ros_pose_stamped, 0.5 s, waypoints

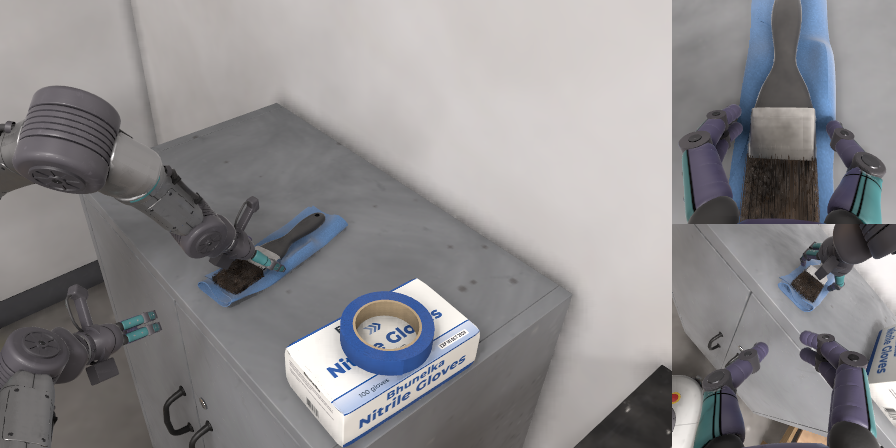R 241 124 62, 30 81 -50, 85 2 53, 23, tips 0 -18 96, 8 17 96, -8 17 97. L 352 319 23, 33 58 -75, 82 -57 -7, 64, tips 0 38 96, 8 -37 97, -8 -37 97. Camera 533 -398 662, -8 78 -62, 99 10 1
right_pose: {position: {x: 0.2415, y: 0.1239, z: 0.0621}, orientation: {x: -0.510, y: -0.699, z: -0.481, w: 0.136}}
right_gripper: {position: 0.0232}
right_thumb: {thumb_x: 0.0000, thumb_y: -0.0176, thumb_z: 0.0964}
right_index: {index_x: 0.0076, index_y: 0.0171, index_z: 0.0964}
right_middle: {middle_x: -0.0076, middle_y: 0.0168, middle_z: 0.0970}
left_pose: {position: {x: 0.3519, y: 0.3188, z: 0.0226}, orientation: {x: -0.833, y: -0.423, z: -0.298, w: 0.195}}
left_gripper: {position: 0.0635}
left_thumb: {thumb_x: 0.0000, thumb_y: 0.0381, thumb_z: 0.0958}
left_index: {index_x: 0.0076, index_y: -0.0366, index_z: 0.0967}
left_middle: {middle_x: -0.0076, middle_y: -0.0368, middle_z: 0.0967}

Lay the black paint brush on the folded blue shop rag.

right_pose: {position: {x: 0.2414, y: 0.1241, z: 0.0622}, orientation: {x: -0.510, y: -0.700, z: -0.481, w: 0.136}}
right_gripper: {position: 0.0236}
right_thumb: {thumb_x: 0.0000, thumb_y: -0.0174, thumb_z: 0.0966}
right_index: {index_x: 0.0076, index_y: 0.0178, index_z: 0.0969}
right_middle: {middle_x: -0.0076, middle_y: 0.0176, middle_z: 0.0972}
left_pose: {position: {x: 0.3496, y: 0.3180, z: 0.0303}, orientation: {x: -0.833, y: -0.423, z: -0.298, w: 0.195}}
left_gripper: {position: 0.0616}
left_thumb: {thumb_x: 0.0000, thumb_y: 0.0377, thumb_z: 0.0961}
left_index: {index_x: 0.0076, index_y: -0.0359, index_z: 0.0969}
left_middle: {middle_x: -0.0076, middle_y: -0.0366, middle_z: 0.0970}
